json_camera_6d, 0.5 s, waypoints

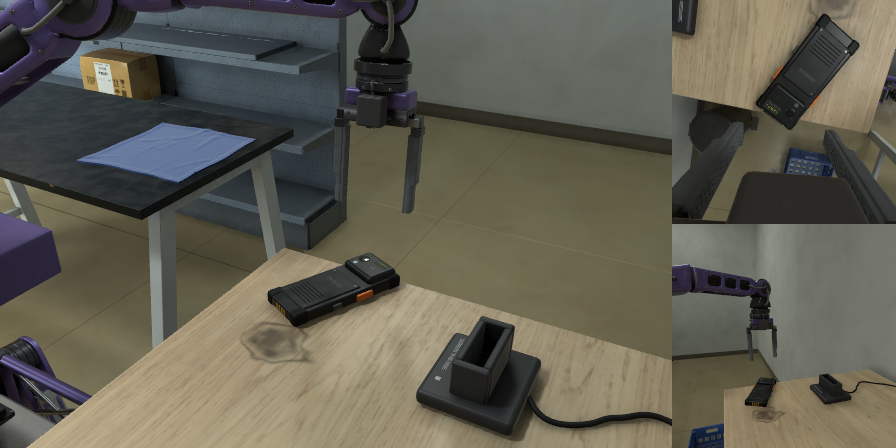R 49 -35 820, -4 93 36, -92 -18 35, 80. Camera 468, -1 -89 -46
{"arm": {"position": [0.049, -0.035, 0.820], "rotation": [-0.392, 0.311, -0.866, -0.919, -0.177, 0.352], "gripper": 0.080}}

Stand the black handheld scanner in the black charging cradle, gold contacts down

{"arm": {"position": [0.061, 0.021, 0.837], "rotation": [-0.812, 0.116, -0.573, -0.569, -0.380, 0.730], "gripper": 0.080}}
